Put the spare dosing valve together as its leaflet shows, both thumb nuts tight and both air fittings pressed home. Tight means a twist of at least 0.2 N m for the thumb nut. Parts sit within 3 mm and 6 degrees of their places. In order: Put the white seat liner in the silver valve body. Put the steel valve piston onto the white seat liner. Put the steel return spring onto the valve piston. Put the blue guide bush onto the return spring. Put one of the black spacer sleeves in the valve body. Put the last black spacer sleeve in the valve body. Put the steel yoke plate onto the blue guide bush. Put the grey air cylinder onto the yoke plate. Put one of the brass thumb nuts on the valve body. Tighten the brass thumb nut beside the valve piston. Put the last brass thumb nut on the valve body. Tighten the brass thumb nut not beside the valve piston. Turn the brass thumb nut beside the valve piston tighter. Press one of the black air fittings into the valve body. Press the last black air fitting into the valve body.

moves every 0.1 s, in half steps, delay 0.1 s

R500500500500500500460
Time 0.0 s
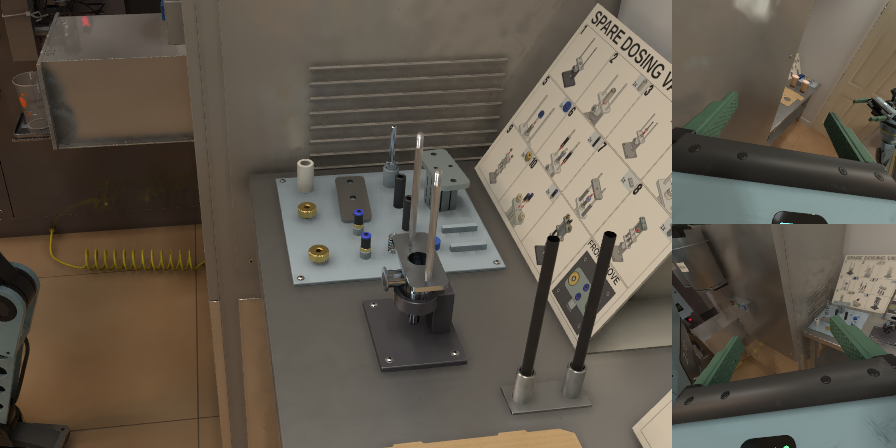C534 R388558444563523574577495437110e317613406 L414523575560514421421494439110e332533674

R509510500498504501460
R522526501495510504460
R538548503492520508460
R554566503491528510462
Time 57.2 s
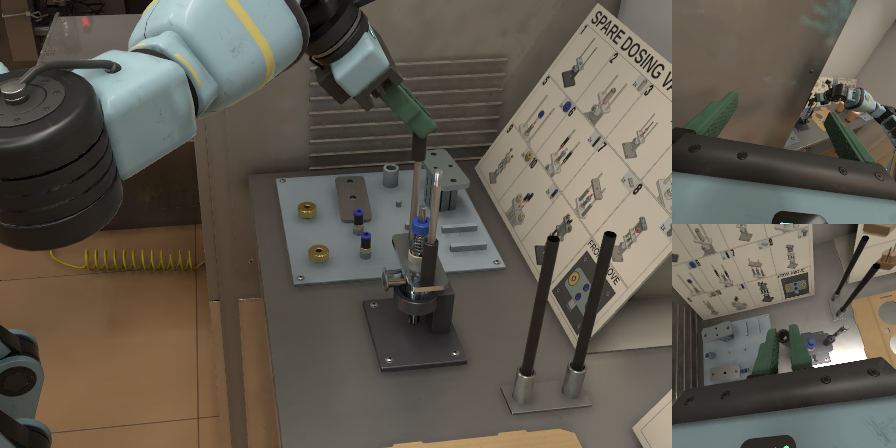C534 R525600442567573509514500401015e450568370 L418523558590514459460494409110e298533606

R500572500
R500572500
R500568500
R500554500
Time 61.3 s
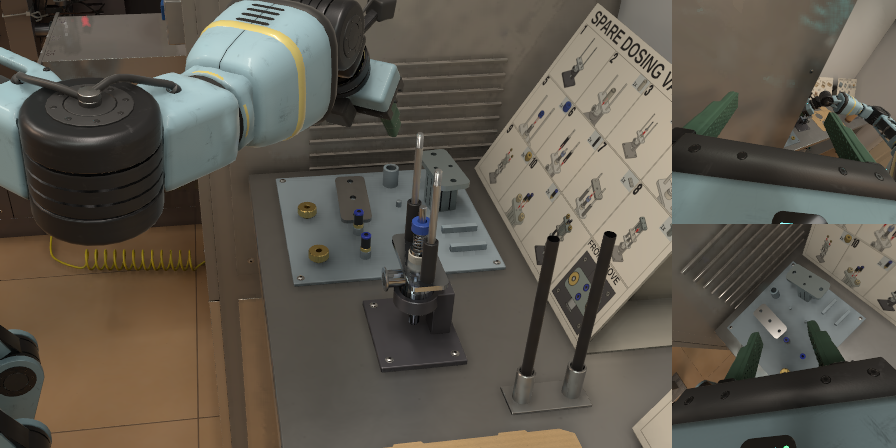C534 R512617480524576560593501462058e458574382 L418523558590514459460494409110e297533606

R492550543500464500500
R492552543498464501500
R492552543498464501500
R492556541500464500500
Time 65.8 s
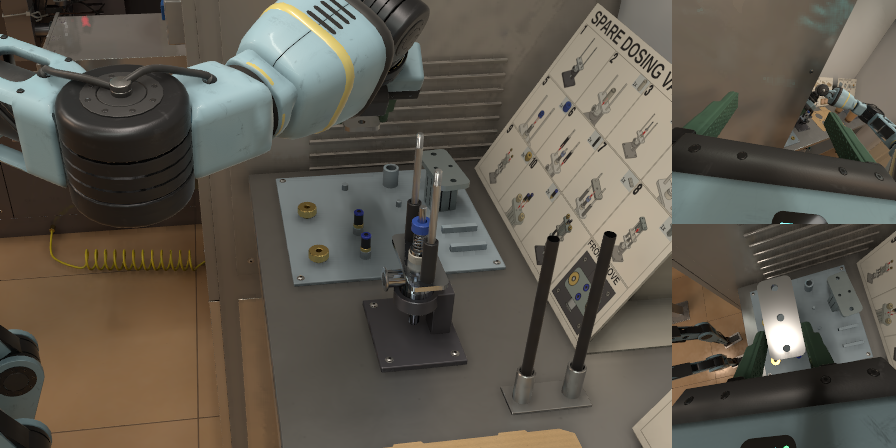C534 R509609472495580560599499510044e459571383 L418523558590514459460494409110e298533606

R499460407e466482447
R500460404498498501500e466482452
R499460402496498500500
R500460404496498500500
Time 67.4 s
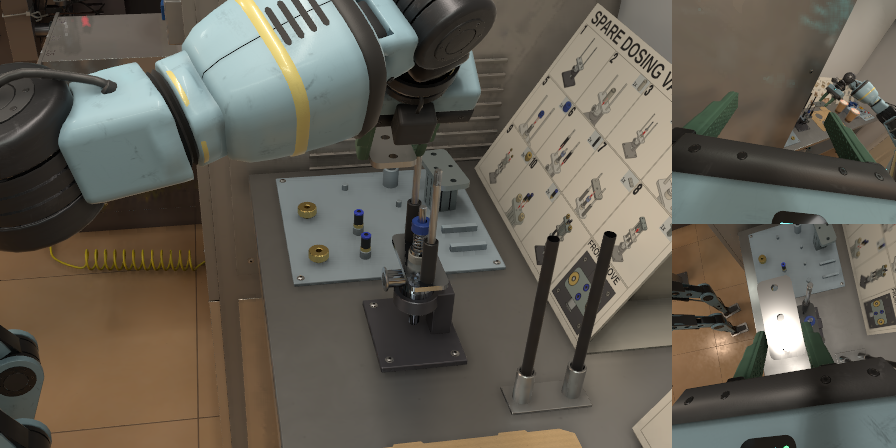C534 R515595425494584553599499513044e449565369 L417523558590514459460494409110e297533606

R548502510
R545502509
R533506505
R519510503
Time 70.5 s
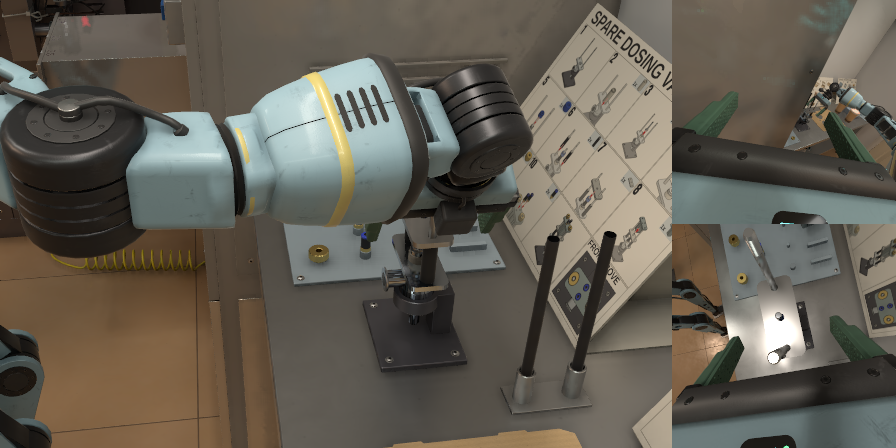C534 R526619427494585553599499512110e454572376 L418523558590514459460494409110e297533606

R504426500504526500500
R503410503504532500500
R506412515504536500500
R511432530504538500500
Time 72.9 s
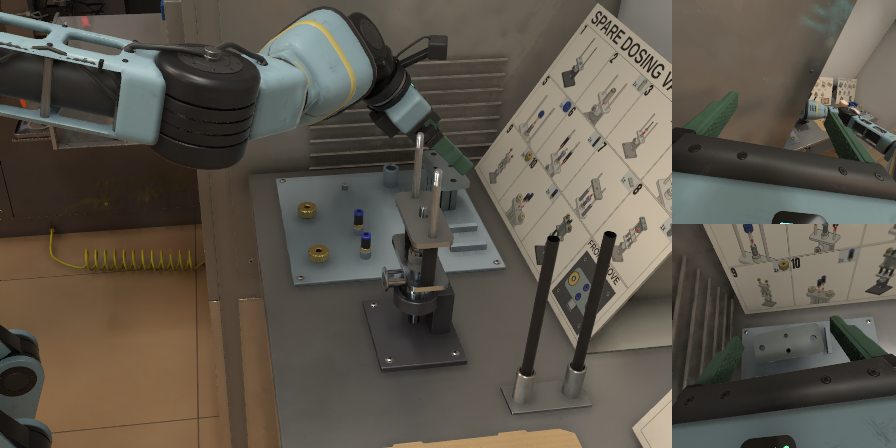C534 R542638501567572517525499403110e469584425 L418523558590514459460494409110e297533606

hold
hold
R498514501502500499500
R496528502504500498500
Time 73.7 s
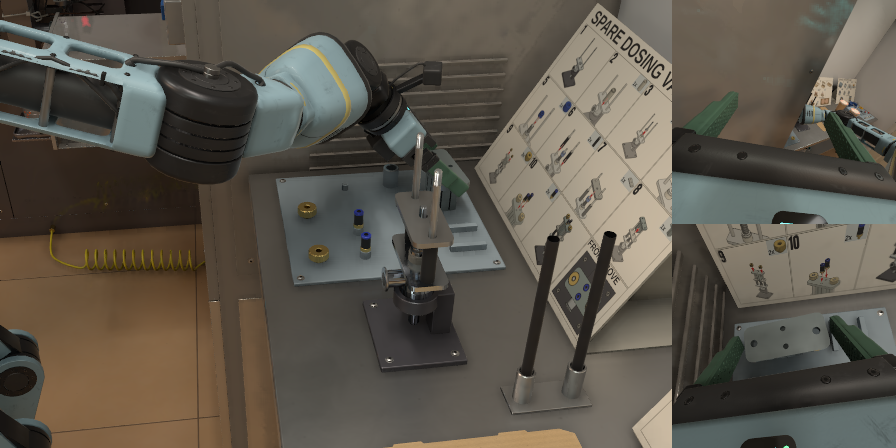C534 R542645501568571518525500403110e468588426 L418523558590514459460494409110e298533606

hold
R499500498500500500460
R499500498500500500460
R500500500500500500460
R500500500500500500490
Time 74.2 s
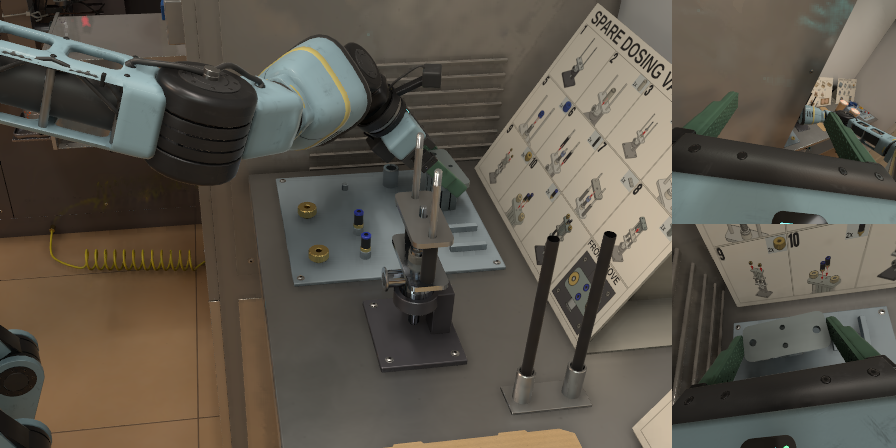C534 R541645501568571518525500403100e468588425 L418523558590514459460494409110e298533606

R500500500500500500490
R500500500500500500490
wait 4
R495480493
R488462483
R473450462e503470442
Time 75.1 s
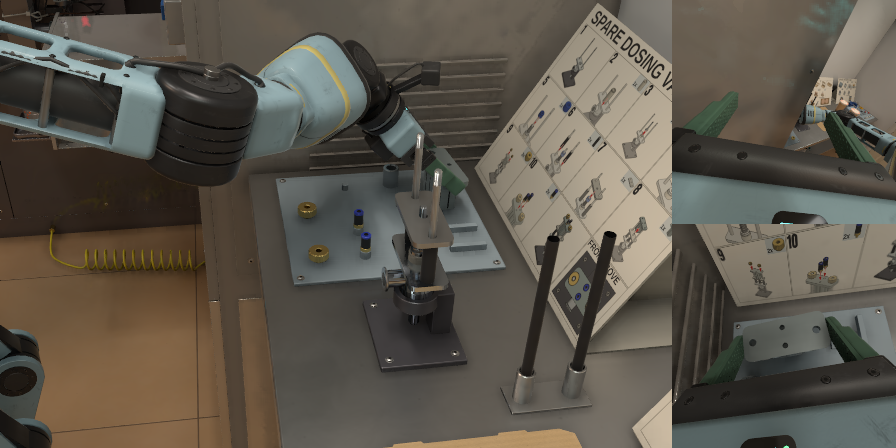C534 R540641499568571518525500403100e468587422 L418523558590514459460494409110e298533606

R453454437500502500500e497470418
R445452424500504500500e492472405
R442452421501504502500
R442452421
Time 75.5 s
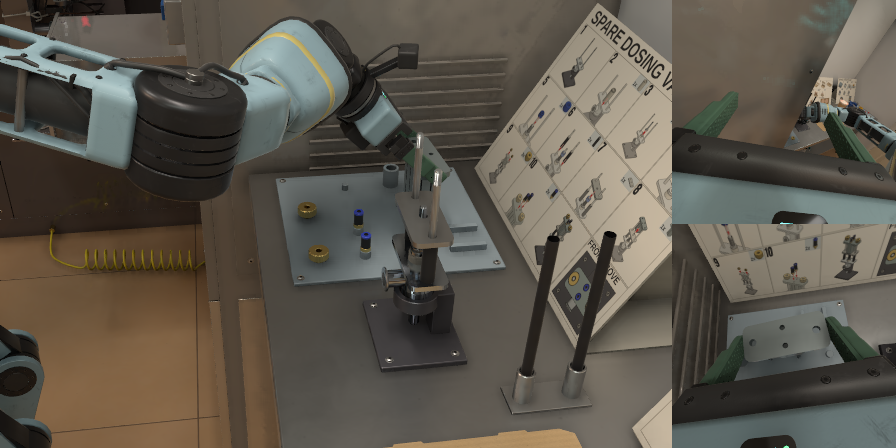C534 R529631484568571517523501403100e467581403 L418523558590514459460494409110e298533606

R442446421500504500500
R441448419
R442450421500504500500e462468418
R442450421
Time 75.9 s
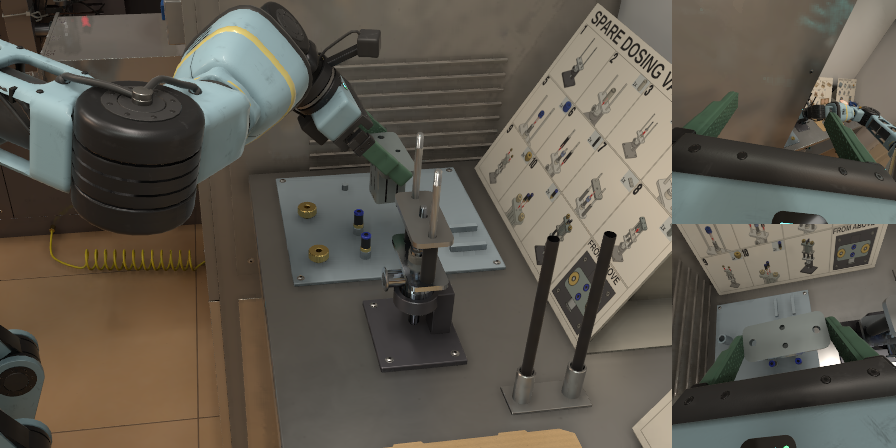C534 R516620467569571515521501402100e460575384 L418523558590514459460494409110e298533606

R442450421500504500500
R441452419
R442450421498504501500
R442450421
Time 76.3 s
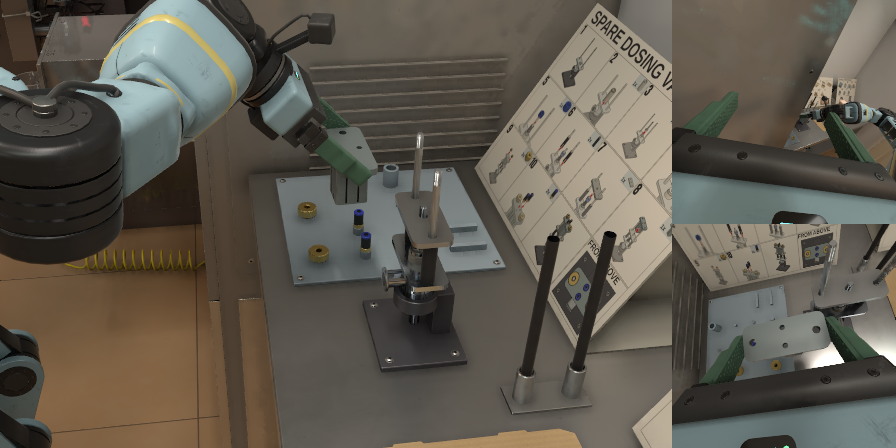C534 R504609450569571513519500402100e448569368 L418523558590514459460494409110e298533606

R442450421500504500500
R445448419
R458450422500504500500
R508460444
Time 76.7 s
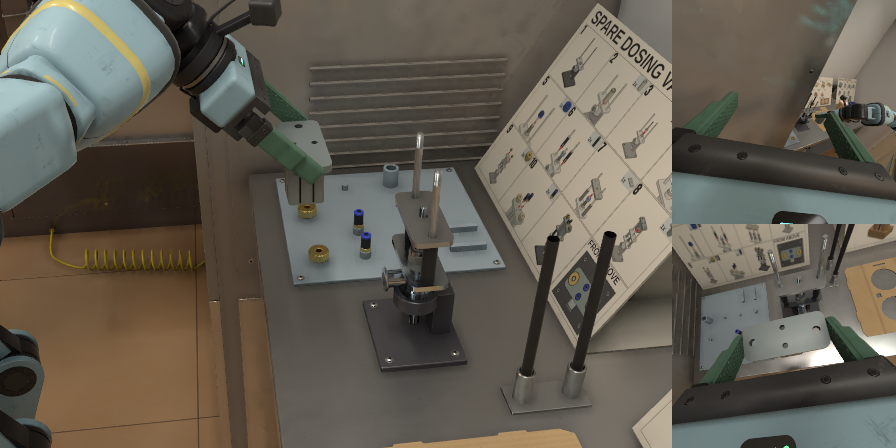C534 R492598433569571512516500401100e430564353 L418523558590514459460494409110e298533606

R563472470500502500500
R595486494501502502500
R597496508500502500500
R577498512e547500532
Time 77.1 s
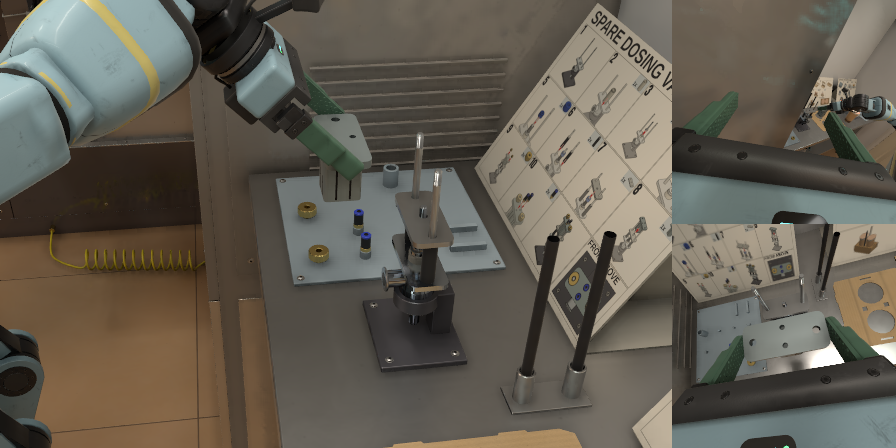C534 R509595430569572511515501401100e434565356 L418523558590514459460494409110e297533606

R553496507e528496520
R528496503
hold
R500502500500502500500
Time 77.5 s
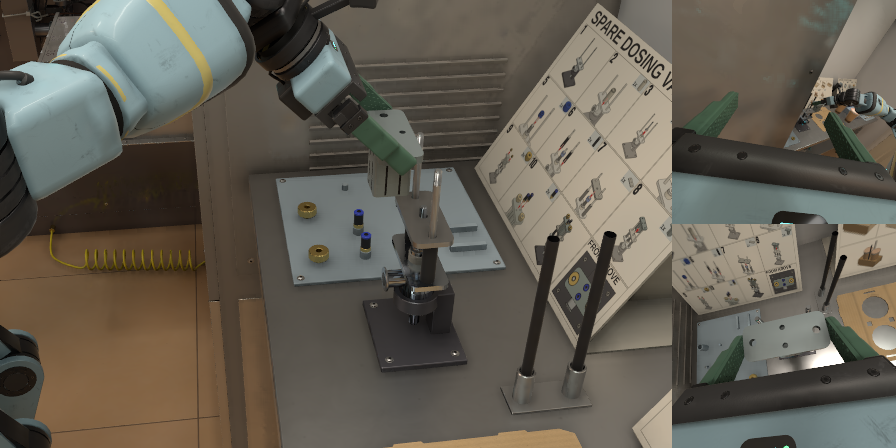C534 R516595431569571511515500401100e439564360 L418523558590514459460494409110e297533606

hold
hold
R516498502
R533498505
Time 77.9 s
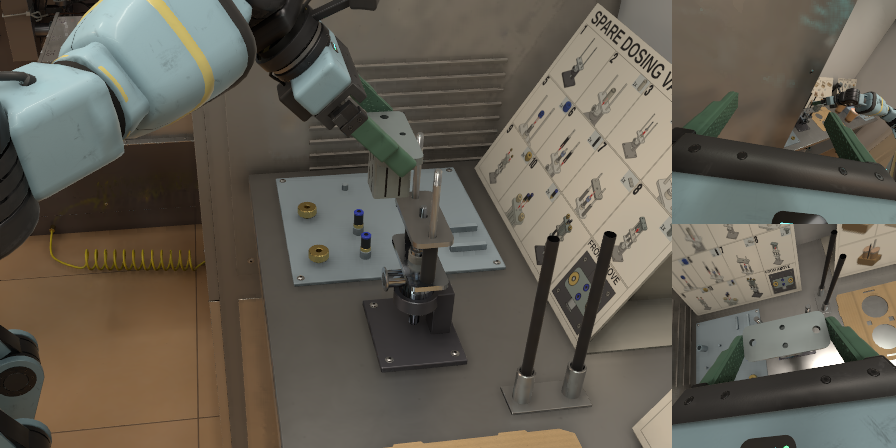C534 R517595431569571510514501401100e439564360 L418523558590514459460494409110e297533606

R543500508
R540502507
R526508504499500498500
R512512502
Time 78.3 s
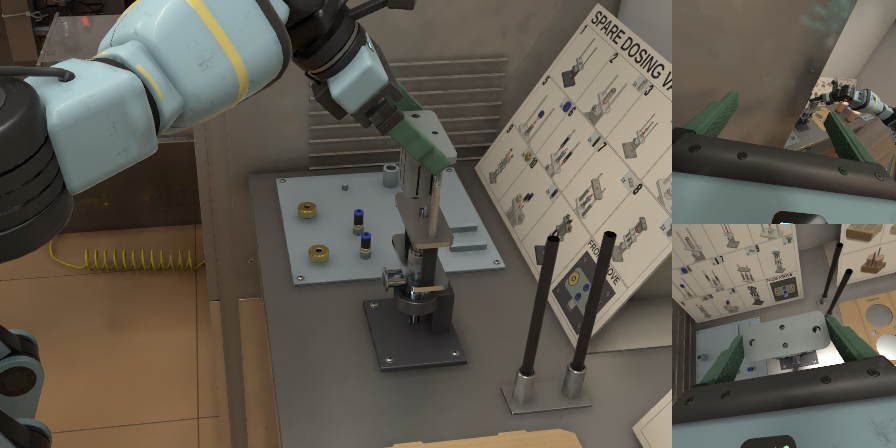C534 R526596432569571510514500401100e444565364 L418523558590514459460494409110e297533606

R504512500
R500512500
R498518501
R500526500
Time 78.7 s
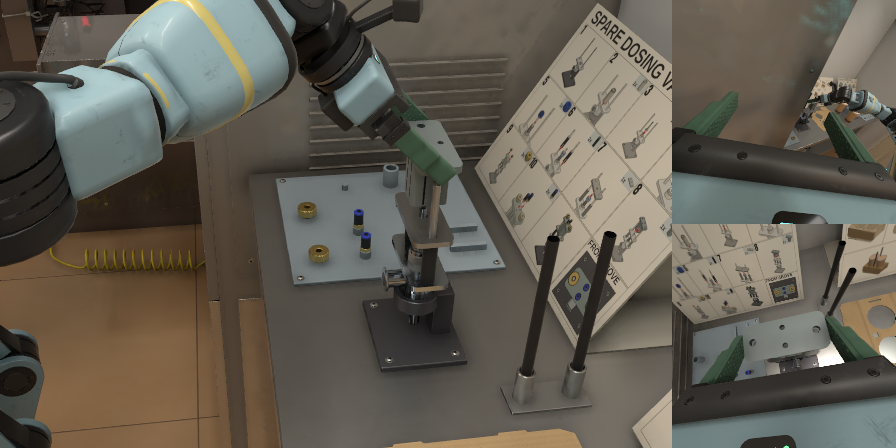C534 R526599432570571510514500401100e444566364 L418523558590514459460494409110e297533606

R500528500
R500524500
R498514501
hold
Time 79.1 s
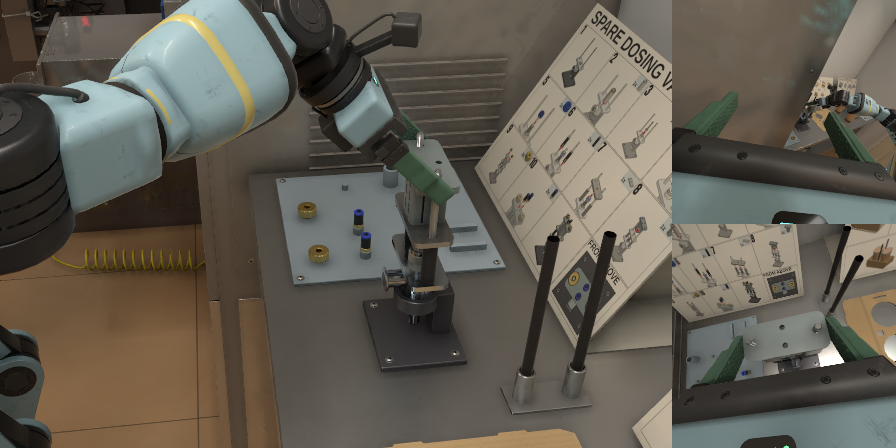C534 R526604432570571510514500401100e444567364 L418523558590514459460494409110e297533606

hold
hold
R500500500498500501510
R500500500498500501508
hold
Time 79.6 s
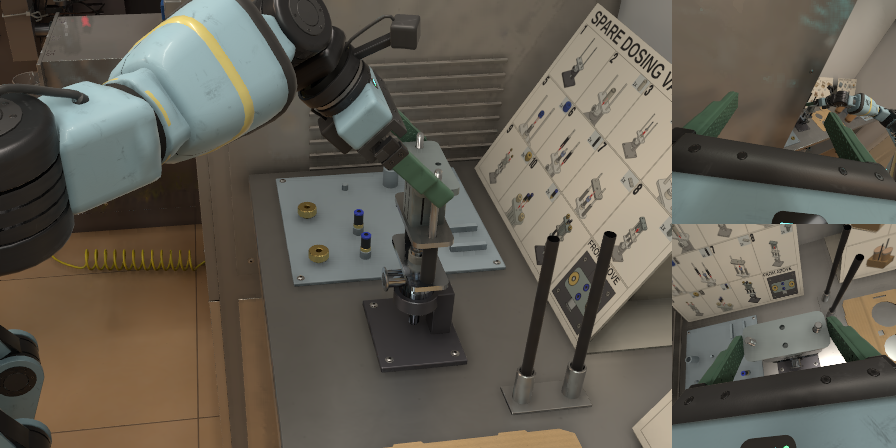C534 R526604432570571509514499401110e444567364 L418523558590514459460494409110e297533606

hold
R490496498
R474488496
R463482494
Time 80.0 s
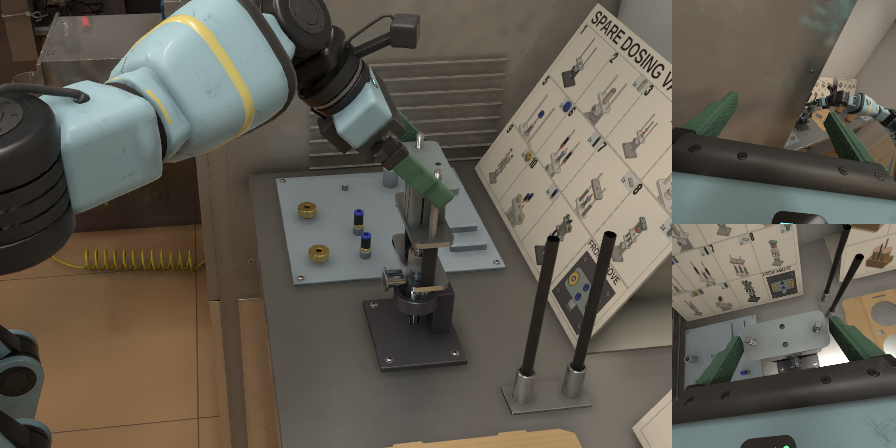C534 R525604432569571509514499401108e442567363 L418523558590514459460494409110e297533606

R463482494
R472486495
hold
hold
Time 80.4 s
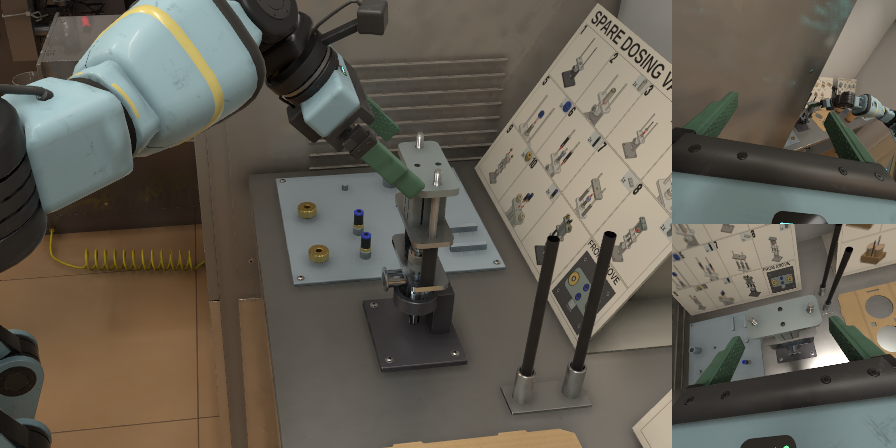C534 R518600431570571509514499401108e439566360 L418523558590514459460494409110e297533606

hold
hold
R486500502502494504460
R474504505501486506460
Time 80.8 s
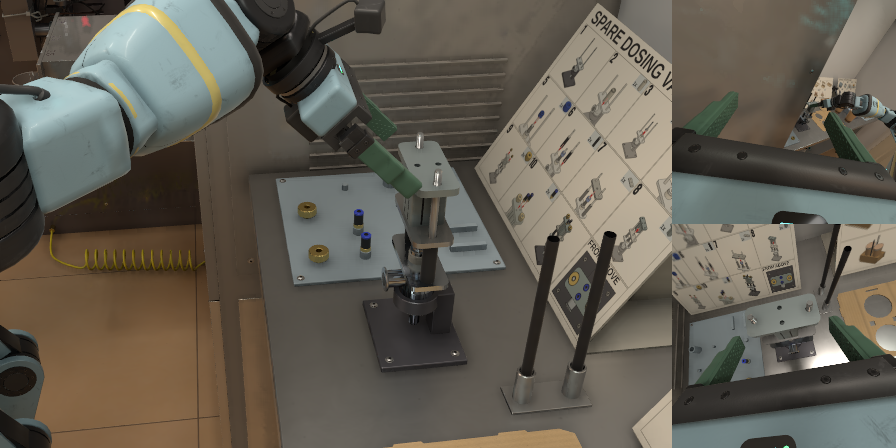C534 R518601431569572510514500401107e439566360 L418523558590514459460494409110e297533606

R467510510498478510460
R466518521496472515460
R470526537496468515470
R479534548496466515500
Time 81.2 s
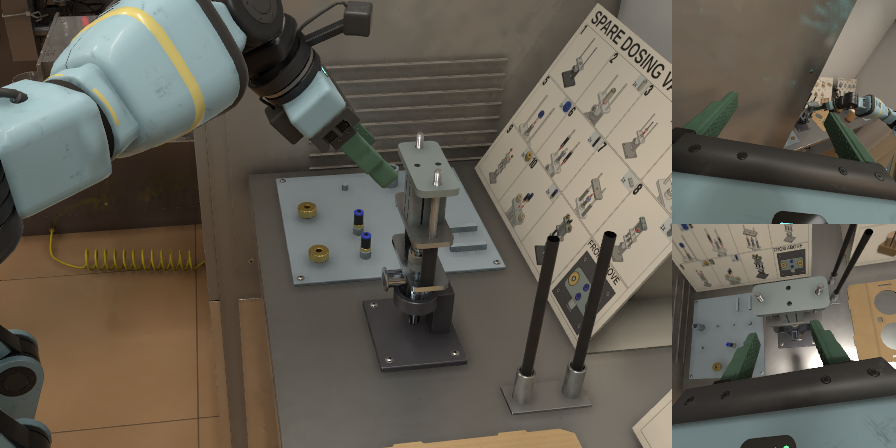C534 R510603435560577520532499405050e437566359 L418523558590514459460494409110e297533606

R483538551494468516500e529500522
R483538551494468516500
R483536551493468514500
R483538551490468513500
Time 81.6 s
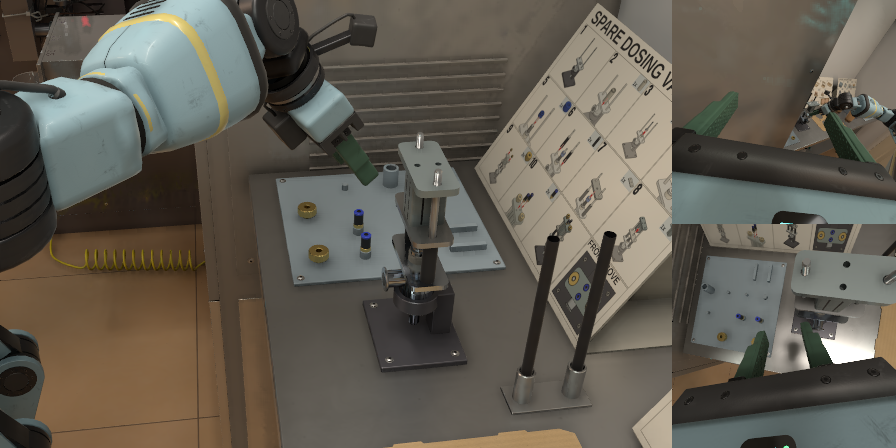C534 R507611446545584529554500416042e444567364 L418523558590514459460494409110e298533606

R483540551490466513500
R482538549490466511500
R482536549490468511500
R484536548490468511500
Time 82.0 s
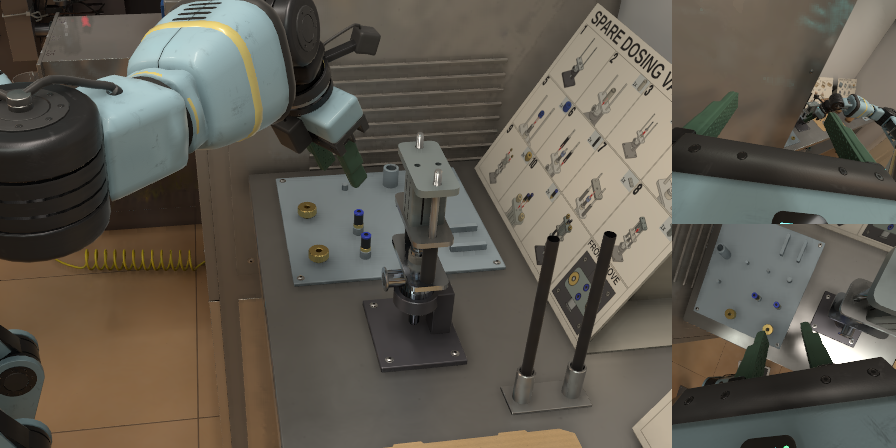C534 R503620457529590531573500432042e452569372 L418523558590514459460494409110e298533606

R484536548487468510500
R483538547486468508500
R483538547486468508500
R485536546486468508500e531506556
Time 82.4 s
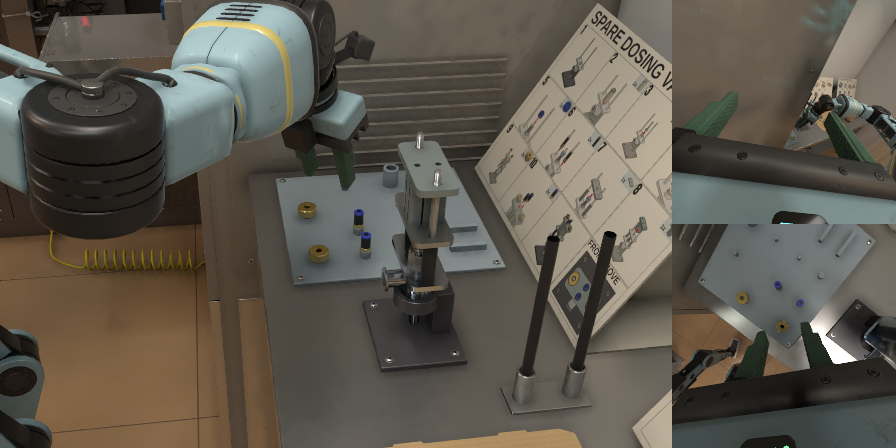C534 R499628467516595527587500451042e459572384 L418523558590514459460494409110e298533606

R486534548485468506500e531504561
R488534547486468504500
R485538546486468504500
R487536545484468503500
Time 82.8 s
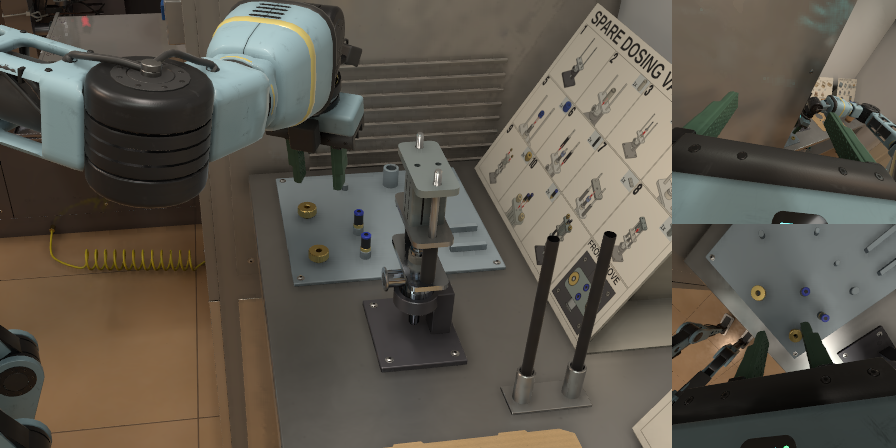C534 R496636477505598520597500474042e466574397 L418523558590514459460494409110e297533606

R487536545484468503500
R487536545486468502500
R488536542485468500500
R491534539487470499500
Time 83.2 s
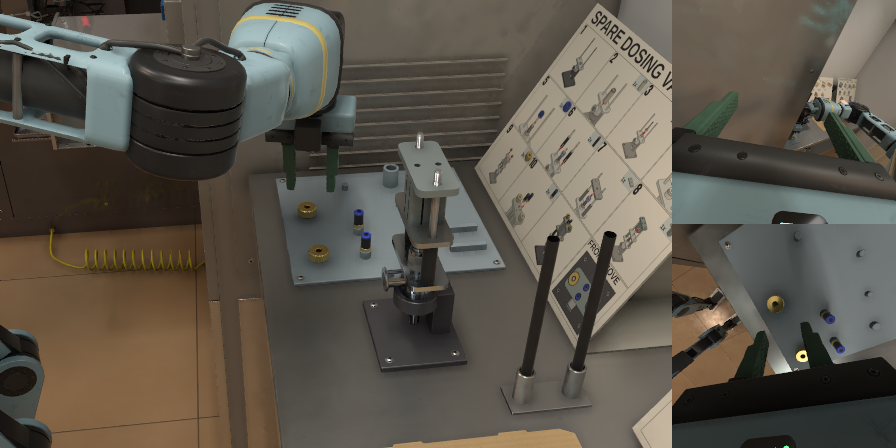C534 R493644487500600508600500498042e469577413 L418523558590514459460494409110e297533606

R494534527488478498500
R496530515493484499500
R498516505
R500506500
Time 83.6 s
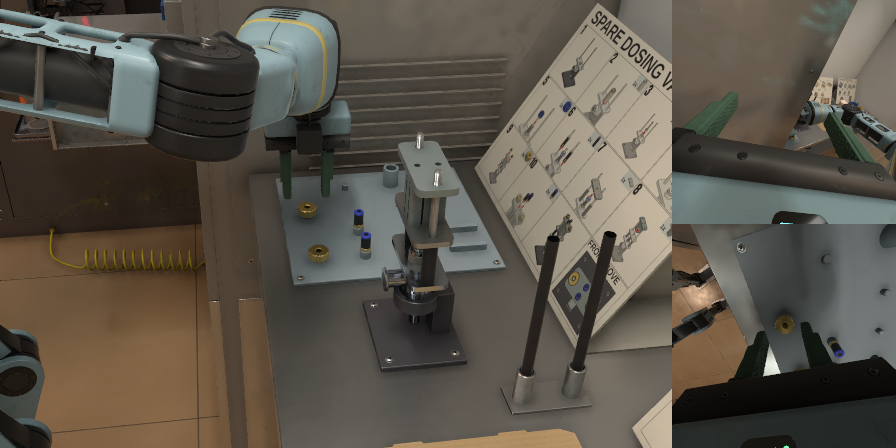C534 R492651492500600501599500514042e470579420 L418523558590514459460494409110e297533606

hold
hold
R501514497499500498500
R503528497498500496500
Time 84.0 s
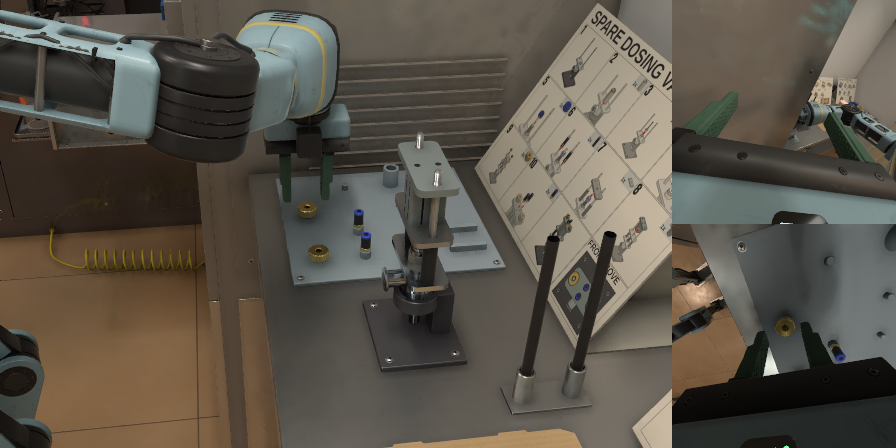C534 R492651492500600501599500514042e470580420 L418523558590514459460494409110e297533606

R501536497
R502530499
R500518500
hold
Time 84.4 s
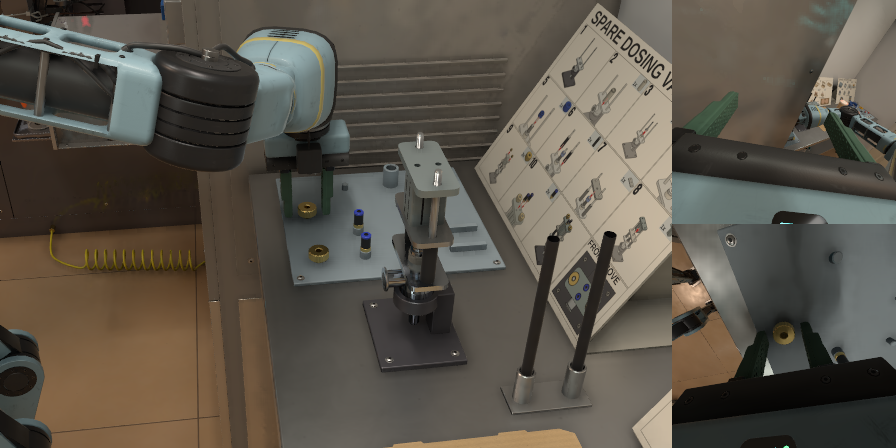C534 R492658492501600500599498514042e469583421 L418523558590514459460494409110e298533606

hold
hold
R500500500500500500460
R500500500500500500460
R500500500500500500464
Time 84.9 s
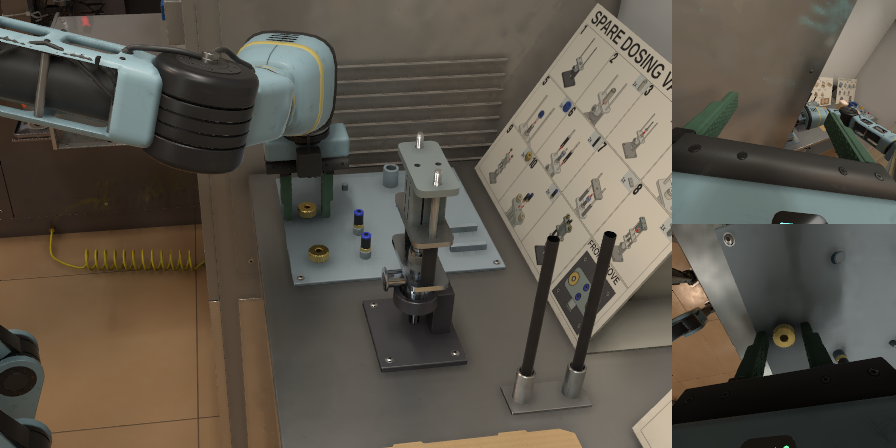C534 R492658492502600500599498514029e469583421 L418523558590514459460494409110e298533606

hold
hold
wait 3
R503480497500498500500
R506458489500492500500
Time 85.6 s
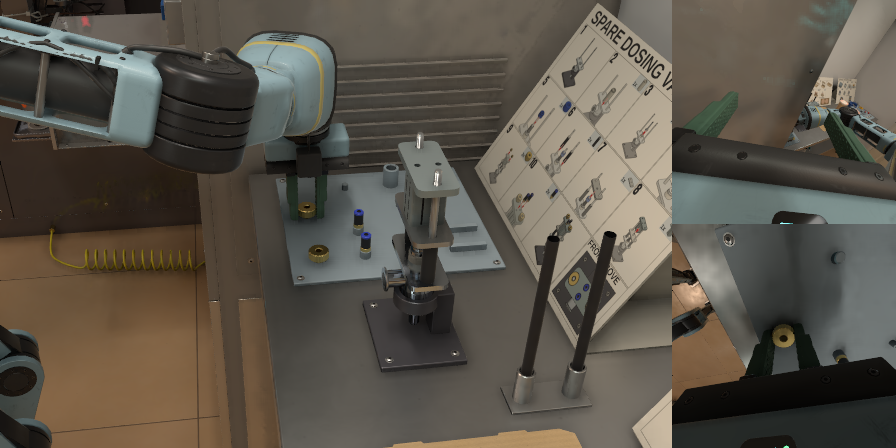C534 R492657492502600500599498515025e469582420 L418523558590514459460494409110e298533606

R518436471500482500500
R527428451500472500500
R534420442500466500500e500450450
R536418438498462501500
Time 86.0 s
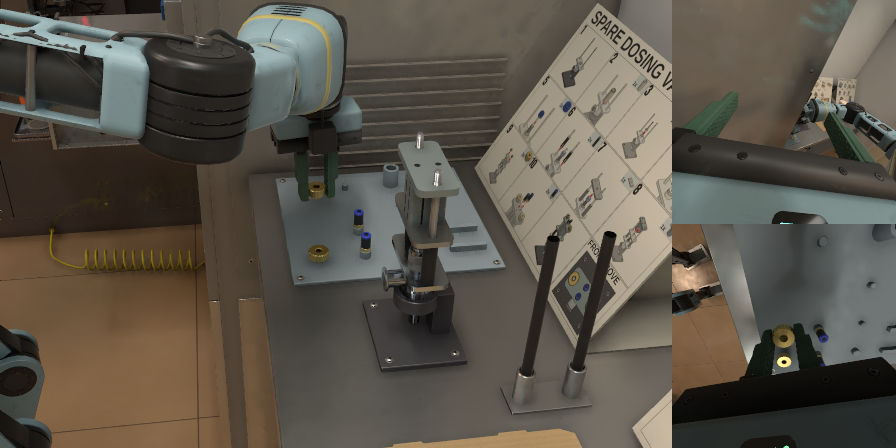C534 R498642482502600501594498533025e469574411 L418523558590514459460494409110e298533606

R536416438499462503500
R535418439501464502500
R536416438500464500500
R536416438500462500500
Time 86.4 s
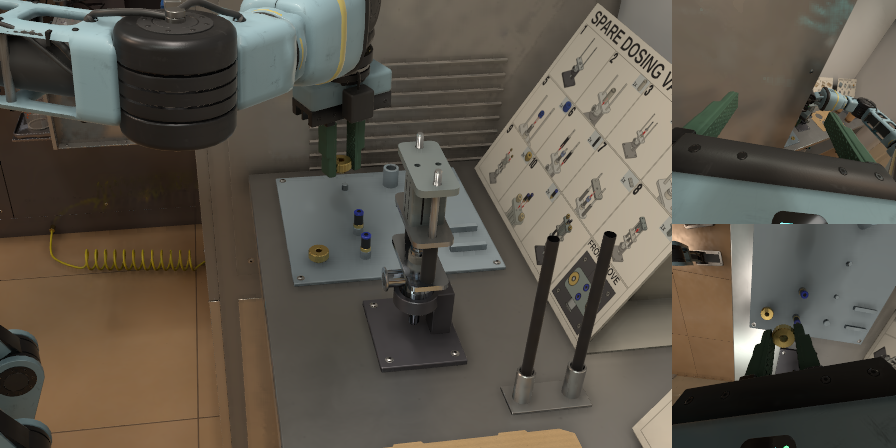C534 R505624469502600501581498558025e467565401 L418523558590514459460494409110e298533606

R536416438500462500500
R535418439498462501500
R535418441498464501500
R536416438500464500500
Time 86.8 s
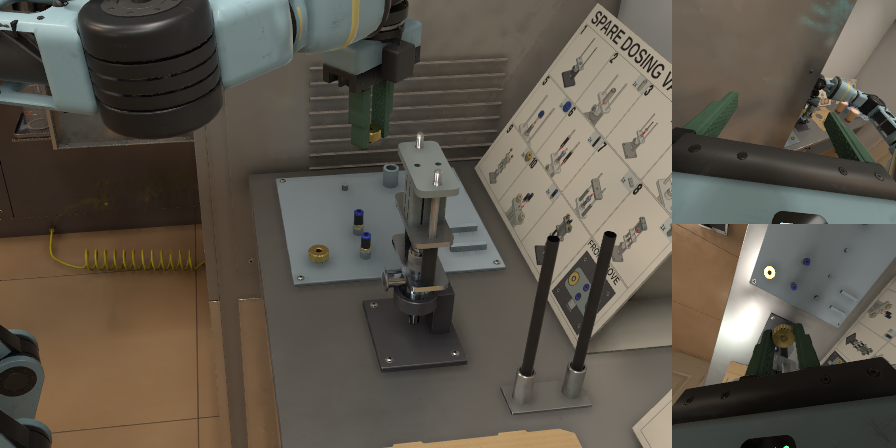C534 R513605455501600501562498579025e465558395 L418523558590514459460494409110e298533606

R536416438500462500500
R536416438500462500500e490462491
R536418438500462500500
R536416438500462500500
